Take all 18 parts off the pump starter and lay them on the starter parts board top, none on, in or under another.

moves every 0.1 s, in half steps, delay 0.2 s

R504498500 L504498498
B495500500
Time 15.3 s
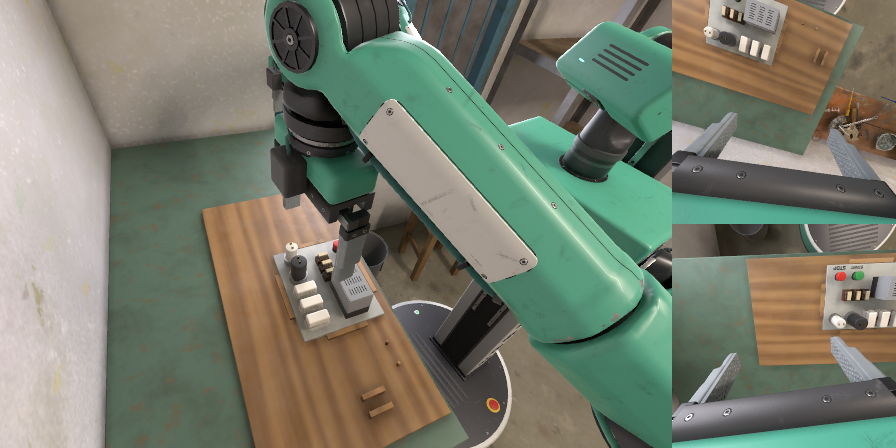C546 R485602425500600500552500415110e540559499 L504573313500600500553500415110e572559265

B482500500
B469500500
B464500500
R510494503 B470500500
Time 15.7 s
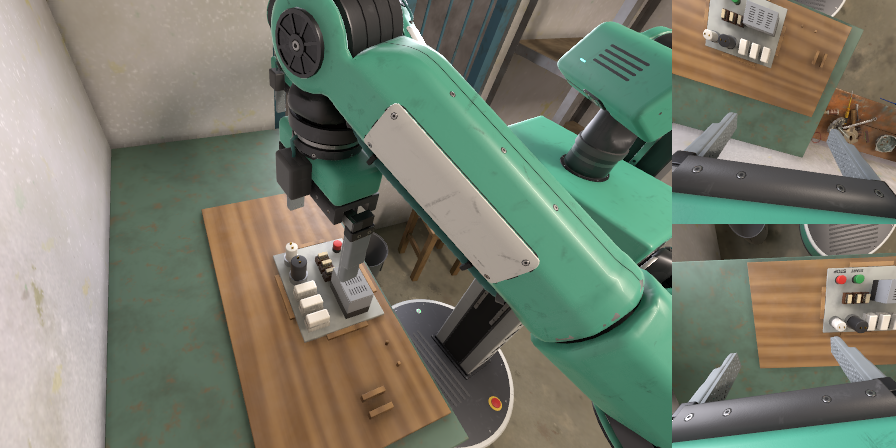C546 R488602427501600500552500415110e543559501 L506574315501600500553500415110e575559266

B484500500
hold
hold
hold
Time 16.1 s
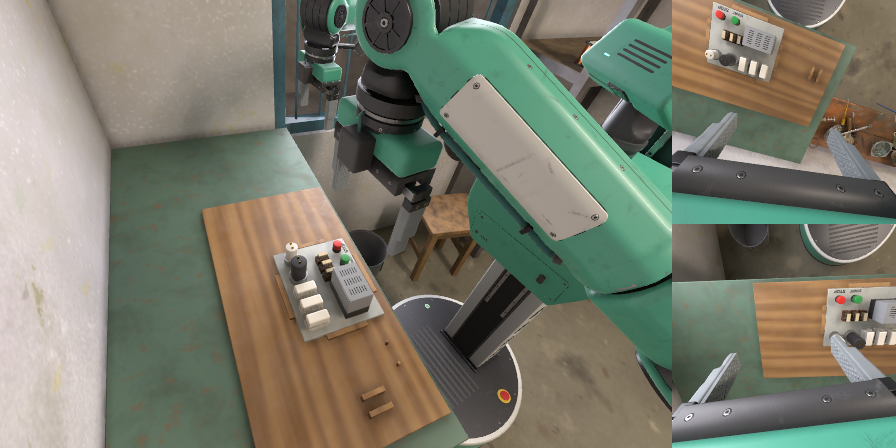C546 R500601434500600500552500415110e553559507 L518572322500600500552500415110e585559272

hold
hold
hold
hold
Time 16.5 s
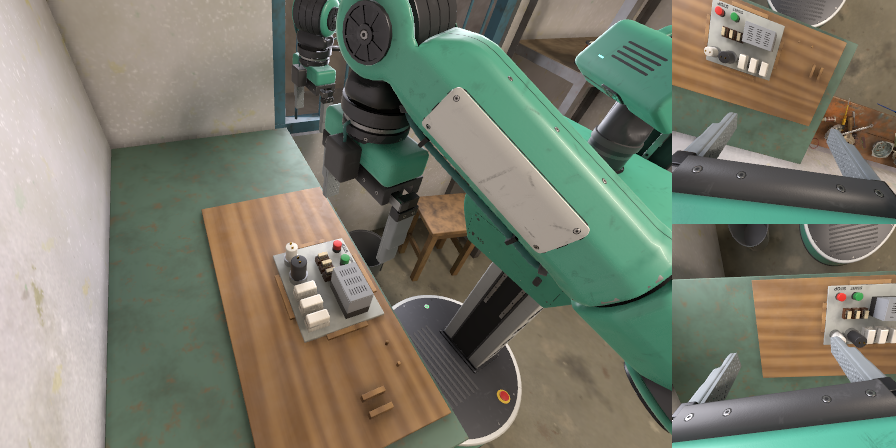C546 R498602433500600500552500415110e553559507 L516573321500600500553500415110e585559272

hold
hold
R506500501500496500460 L506506501500496500466
R506502501500492500460 L506518501500492500500e505496495
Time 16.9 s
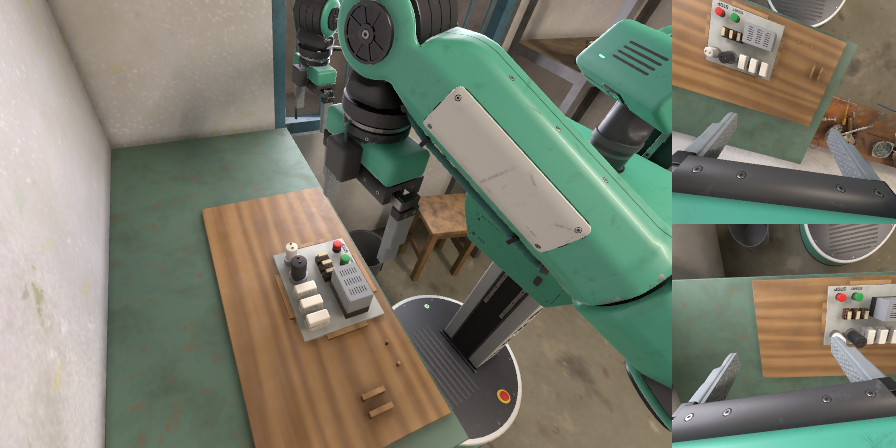C546 R498602433500600500552500415110e553559507 L516573320500600500553500415110e585559272

R504510498500484500460 L502538498500484500500e514490487
R502520496500476500465 L500554498500476502500e520486484
R501530494500470500500 L502566498500470500500e524484485
R495534489500464502500 L504570502502464500500e516492486
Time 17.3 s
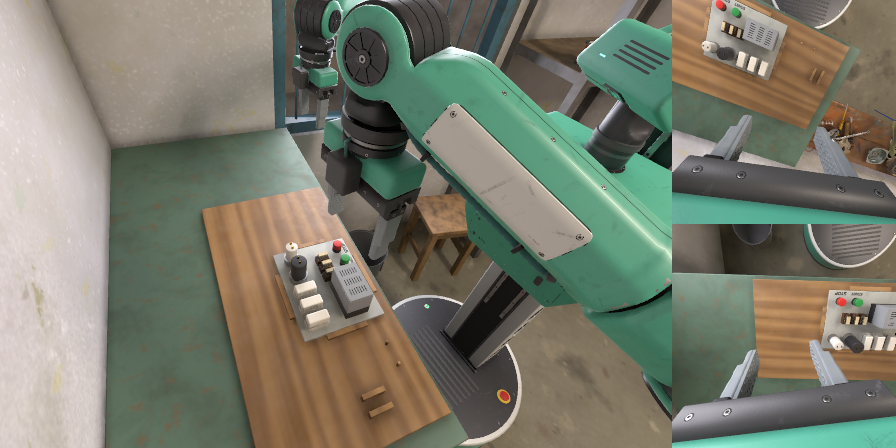C546 R498604433501600500560500420051e552561507 L516579321500600500560500420076e587558271

R492538481500462502500 L505568507502462500500
R489542471500462500500 L509568513500462500500
R486544464500460500500 L515568528500462500500
R485544460500460500500 L521568543500460502500
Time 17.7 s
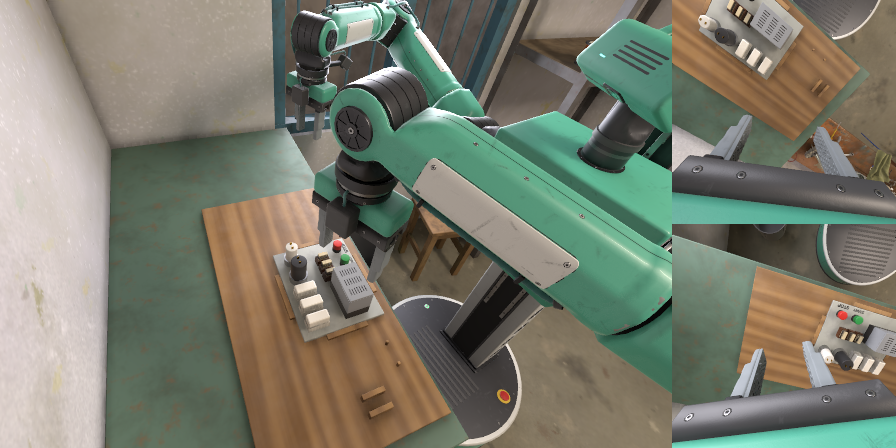C546 R497612430500600500579500438045e548566508 L516595322500600500579500438076e590556267

R485542458500462502500 L526568557500460502500
R483542456500462502500 L526570567500462500500
R483542456498460502500 L524572571502462500500
R483542456498460500500 L524572571502460500500
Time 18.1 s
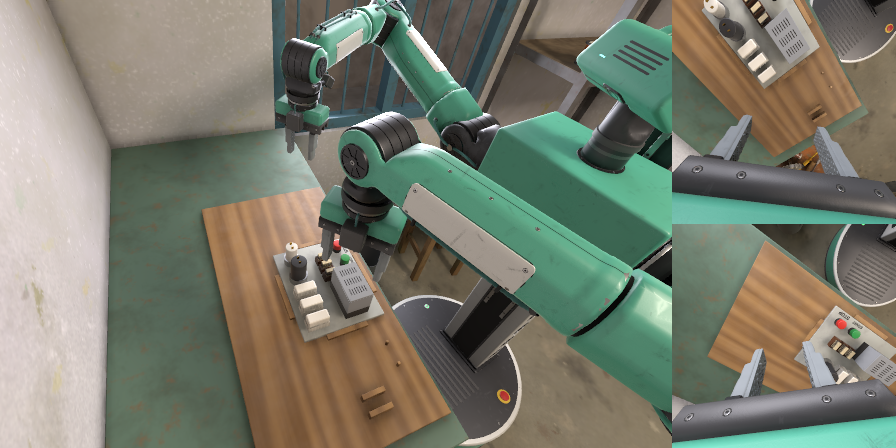C546 R493622421500600501593500464045e541563502 L520610332500600499593500464076e588560267

R485542456500462500500 L526570573500460500500
R487540454500462502500 L526568573500462500500
R486540460498462502500 L523568563502462500500
R486540468498462502500 L518568550502462502500
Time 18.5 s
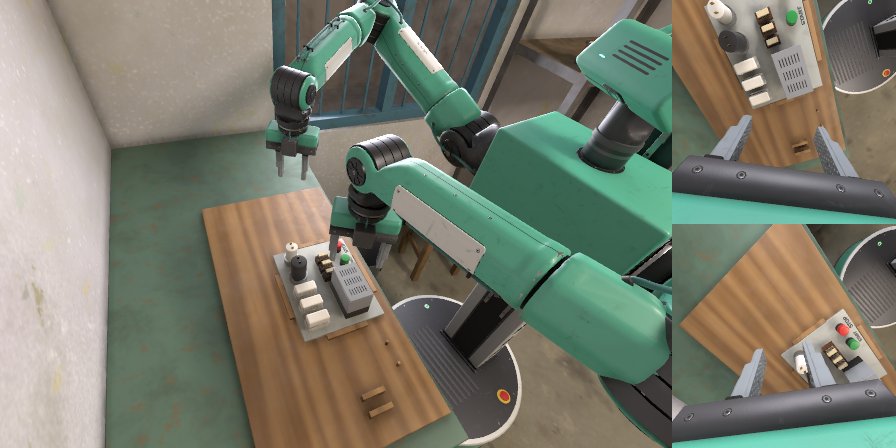C546 R489632412501600501600500492045e533559493 L525626348500600499600500492076e582562273

R489540477498462502500 L512570532500462502500
R494538483500462500500 L506570515500462500500
R499532490500466500500 L502568504502466500500
R501526494500474502500 L502562500502472500500
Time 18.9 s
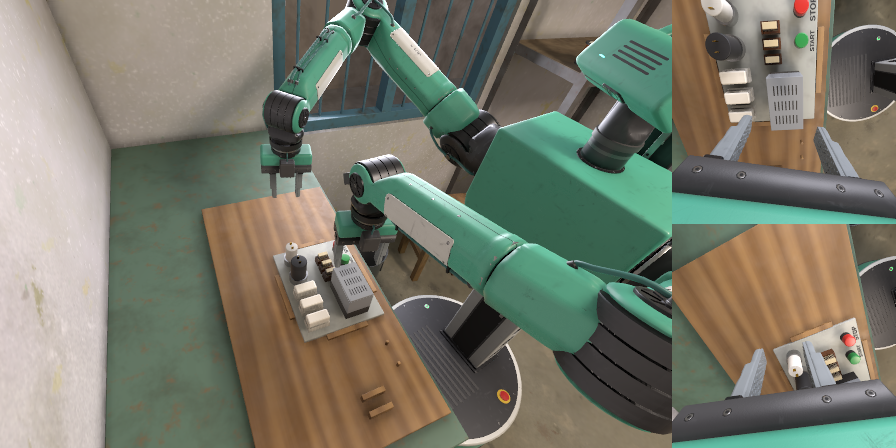C546 R486641405500600500598500521045e527559486 L528641357500600499598500521076e577566280

R504516498500482502500 L502546498500482500500
R504508500500488500500 L502526500500490502500
L502510500500494502500
R502500498
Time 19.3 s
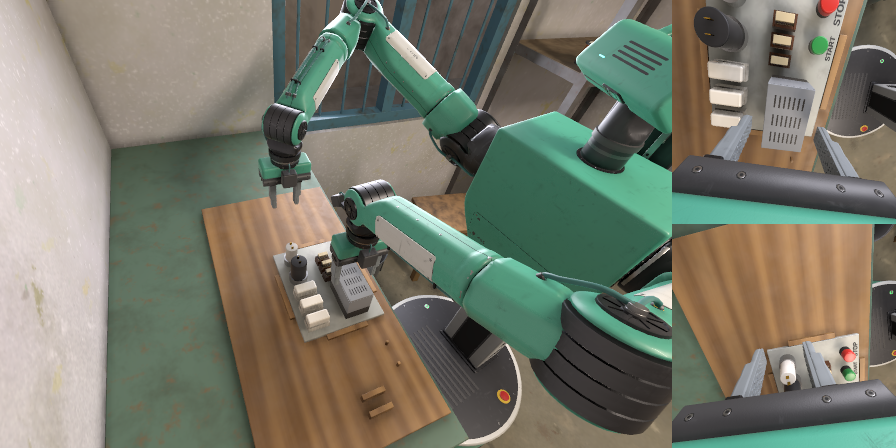C546 R485646404500600500592500538045e524561484 L528653357500600500593500538076e574571281

hold
hold
L504498498
hold
R504496500
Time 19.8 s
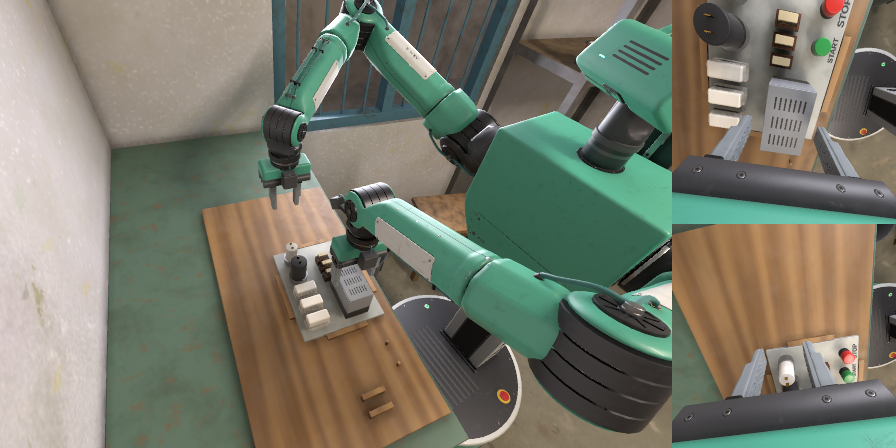C546 R485647404500600500592500539045e524561483 L528654357500600500592500540076e574572281

R506494501
hold
hold
hold
L504510500
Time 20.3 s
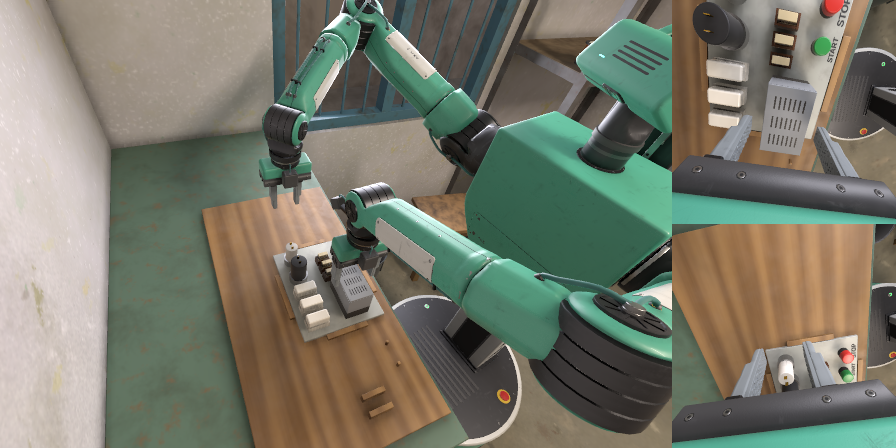C546 R486646404500600500592500539045e524561484 L528654357500600500592500540076e574572281

L506522501
L506530499
L504530498
L504522500
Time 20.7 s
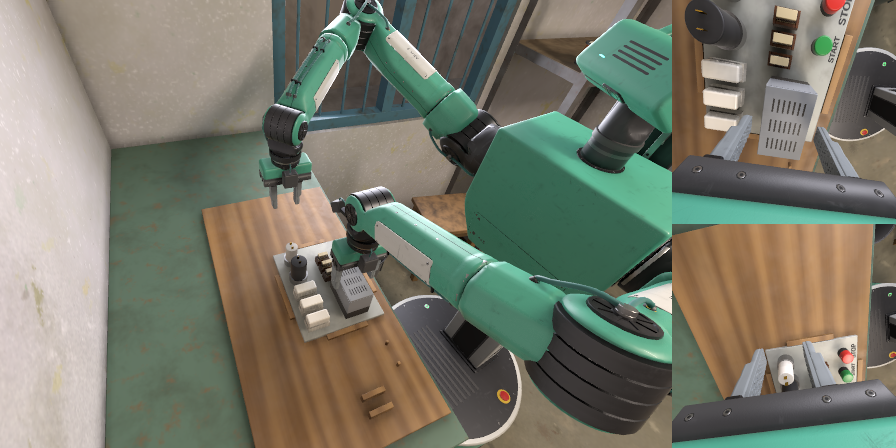C546 R486646404500600500592500539045e524561484 L528657357500600500592500540076e574573281

L504512500
hold
hold
L502498498500500500475
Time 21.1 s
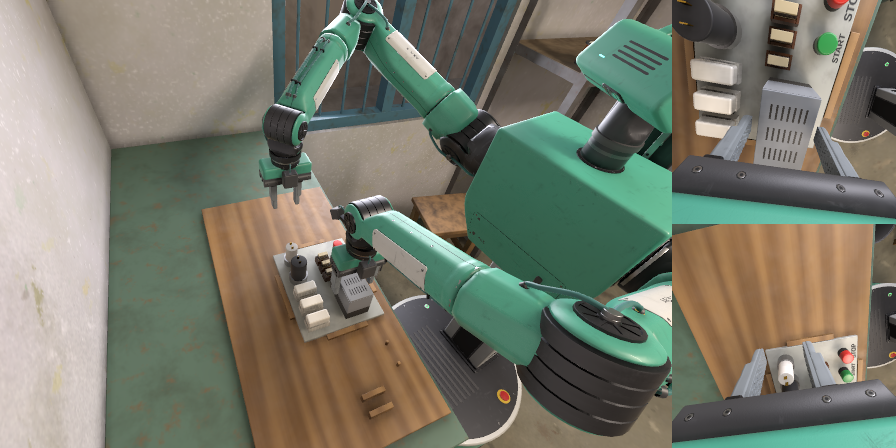C546 R486646404500600500592500539045e524561484 L528662357500600500592500540076e573576281

hold
hold
hold
L504496500
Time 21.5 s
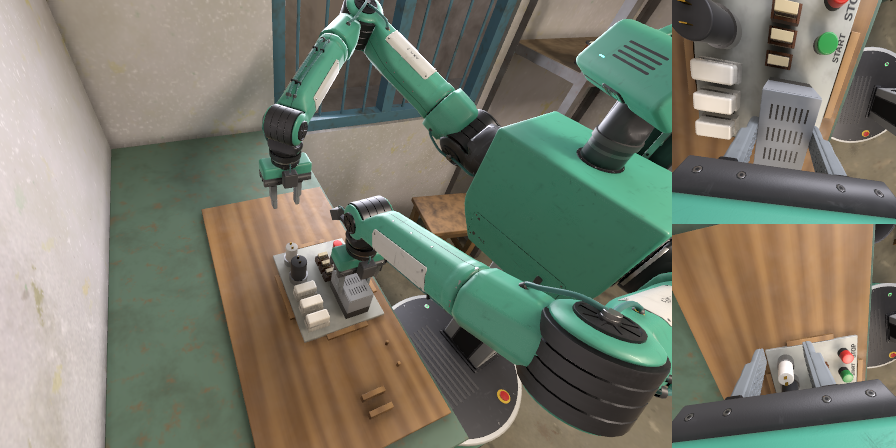C546 R486646404500600500592500539045e524561484 L528662357500600500592500540057e573576281

R504498496 L504486500500500500493
R505498495 L504472500500500500504
R505496491 L504454500
R508498487 L502446498
R508502481 L500442496
R509506477 L496444496
